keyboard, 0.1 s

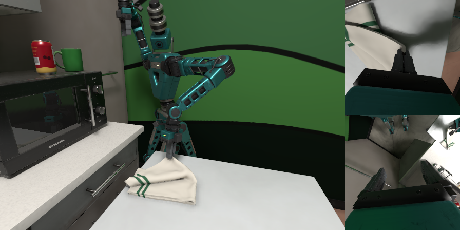R -262 -103 1164, 0 100 0, 45 0 -89, 94. L -10 447 768, -7 99 -8, 65 11 75, 7. Camera 1259, 0 31 95, 100 0 0

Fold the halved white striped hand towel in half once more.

L> x2
